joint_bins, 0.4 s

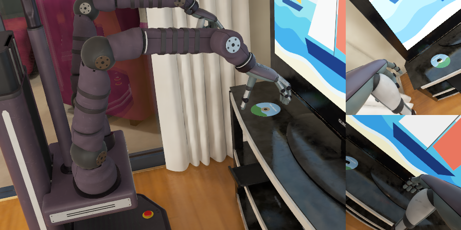R joints -44 13 -38 94 -21 41 14, 628 -252 861, 0 0 -100, 100 0 0, 114, tips 15 -24 137, 21 109 141, 4 109 141, -13 110 136, -28 111 118. L joints -30 7 -26 93 -22 46 9, 606 313 886, 0 0 -100, -100 0 0, 82, tips 15 25 137, 15 -109 141, 7 -36 83, -9 -32 77, -23 -29 73. Torso joints 205. Camera 179 -1461 1534, 12 87 -47, 97 -19 -12

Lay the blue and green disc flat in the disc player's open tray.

128 128 128 128 128 128 128 255 128 128 128 128 128 128 128 128 128 128 128 128 128 128 128 130 133 130 128 134 123 122 147 128 118 129 128 138 128 128 128 127 128 128 125 129 127 126 128
